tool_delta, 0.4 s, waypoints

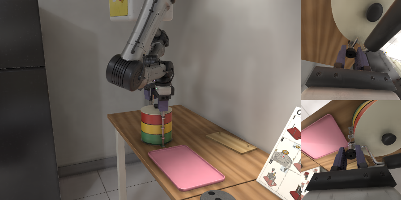R 51 371 1182, 0 100 1, -14 -1 99, 26. L -3 367 1351, 0 100 0, -84 0 -55, 26. Base. Camera 562, 0 27 96, 100 1 0

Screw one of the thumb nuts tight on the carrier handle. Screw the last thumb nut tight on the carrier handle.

R500500500500500549515 L500500499500500549514 B500500500
